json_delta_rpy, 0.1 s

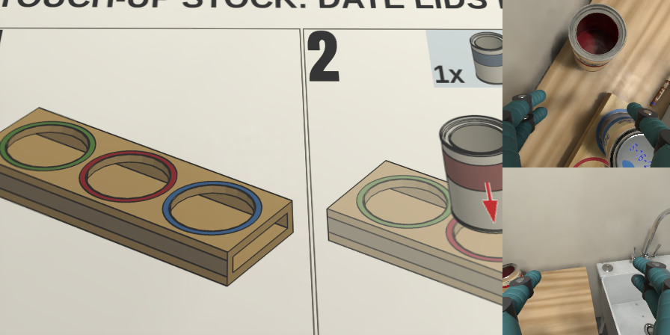R 498 -276 361, 88 33 -34, 35 -94 1, 112, tips 0 -65 145, 12 64 146, -12 64 147. L 508 257 177, 25 -18 -95, -56 -83 1, 99, tips 0 59 146, 12 -57 147, -12 -56 147. Base. Head 28 22. Camera 190 44 214, 82 44 -37, 47 -88 0

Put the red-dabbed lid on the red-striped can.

{"left": {"position": {"x": -9.3, "y": 26.1, "z": -3.2}, "rotation": {"roll": 0.8, "pitch": 1.2, "yaw": 0.0}, "grip": 0.76, "index": {"index_x": 0.0, "index_y": -1.7, "index_z": -0.1}, "middle": {"middle_x": 0.0, "middle_y": -1.0, "middle_z": -1.0}}}
